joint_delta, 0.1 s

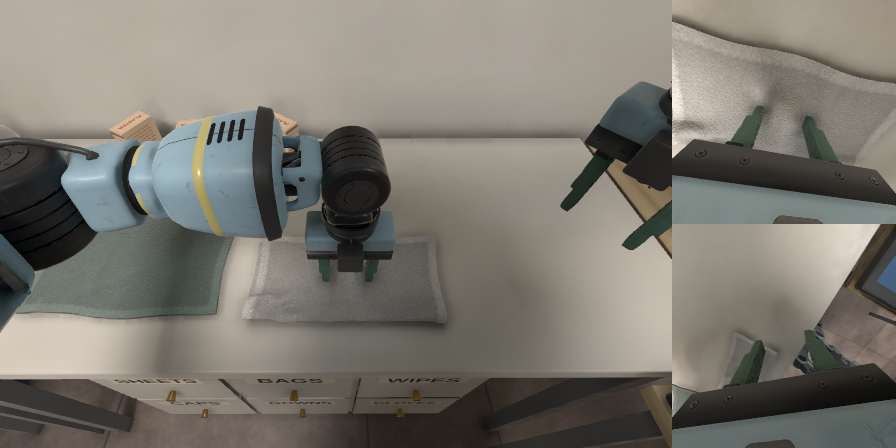R joints 138 62 -93 121 -75 97 -69, 419 -285 1011, 0 0 -100, -79 -62 0, 56. L joints 109 11 -90 96 80 -89 85, 452 -18 838, 0 0 -100, 0 -100 0, 55. Torso joints 381. Base. Head 0 52. Camera 199 0 1277, 62 0 -78, 0 -100 0

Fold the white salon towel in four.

R500500500499500500499500 L497500497499497503499499 B500500500 E500500
